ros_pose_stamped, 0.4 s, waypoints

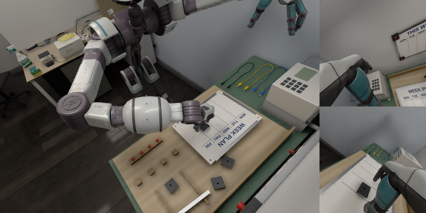R 672 -49 126, -1 -1 -100, -10 99 -1, 51, tips 21 9 154, 22 108 155, 8 54 101. L 720 244 520, 0 0 -100, -97 -26 0, 119, tips 22 14 152, 30 -130 154, 6 -130 154. Base. Camera 1022 -424 891, -59 27 -76, 59 79 -18
right_pose: {position: {x: 0.6719, y: -0.0491, z: 0.1264}, orientation: {x: 0.052, y: -0.999, z: 0.005, w: 0.004}}
right_gripper: {position: 0.0515}
right_thumb: {thumb_x: 0.0213, thumb_y: 0.0091, thumb_z: 0.1538}
right_index: {index_x: 0.0221, index_y: 0.1082, index_z: 0.1552}
right_middle: {middle_x: 0.0080, middle_y: 0.0538, middle_z: 0.1013}
left_pose: {position: {x: 0.7203, y: 0.2440, z: 0.5203}, orientation: {x: 0.793, y: -0.609, z: 0.002, w: 0.001}}
left_gripper: {position: 0.1190}
left_thumb: {thumb_x: 0.0215, thumb_y: 0.0136, thumb_z: 0.1519}
left_index: {index_x: 0.0299, index_y: -0.1296, index_z: 0.1536}
left_middle: {middle_x: 0.0058, middle_y: -0.1301, middle_z: 0.1545}
base: {forward: 0.0000, left: 0.0000, turn_left: 0.000}

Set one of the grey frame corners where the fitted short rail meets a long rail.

right_pose: {position: {x: 0.6718, y: -0.0492, z: 0.1264}, orientation: {x: 0.052, y: -0.999, z: 0.005, w: 0.004}}
right_gripper: {position: 0.1186}
right_thumb: {thumb_x: 0.0213, thumb_y: -0.0140, thumb_z: 0.1522}
right_index: {index_x: 0.0302, index_y: 0.1300, index_z: 0.1534}
right_middle: {middle_x: 0.0056, middle_y: 0.1237, middle_z: 0.1557}
left_pose: {position: {x: 0.7202, y: 0.2440, z: 0.5203}, orientation: {x: 0.793, y: -0.609, z: 0.002, w: 0.001}}
base: {forward: -0.0001, left: 0.0001, turn_left: 0.000}
